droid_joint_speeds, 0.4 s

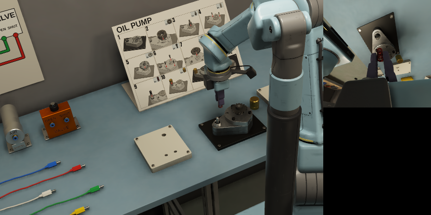R joints 29 13 39 122 -26 56 -78, 434 34 137, 0 -1 -100, 99 -16 0, 12. Torso joints 437. Camera -518 540 972, 75 -25 -61, -40 -91 -12

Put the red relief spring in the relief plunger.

[-0.12, 0.12, -0.03, 0.11, -0.06, -0.24, 0.29, 1.00, 0.000]
